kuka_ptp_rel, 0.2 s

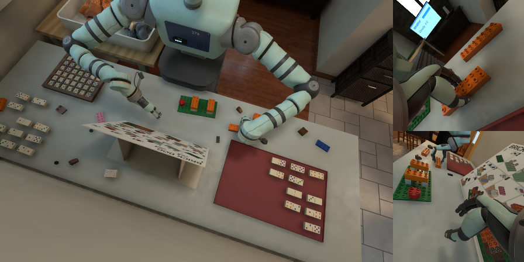R joints 58 59 -52 125 93 -64 35, 403 -66 798, -27 16 -95, 52 85 -1, 46, tips 12 10 104, 18 68 105, 4 69 105. L joints 40 78 -39 113 151 -133 -82, 341 352 758, 0 0 -100, 99 11 0, 27, tips 13 -18 104, 17 -57 105, 4 -58 105. Torso joints 148. Base. Camera 777 199 1597, -39 -6 -92, -30 95 6

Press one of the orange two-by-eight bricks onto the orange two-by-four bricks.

R: PTP_REL {A1 0.04, A2 0.04, A3 0.02, A4 -0.05, A5 0.13, A6 0.00, A7 -0.08}
R: GRIP(46.1)
L: PTP_REL {A1 0.15, A2 -0.03, A3 -0.12, A4 -0.05, A5 0.04, A6 -0.01, A7 0.03}
L: GRIP(11.7)
L: SET_index({index_x 0.0, index_y 1.7, index_z -0.4})
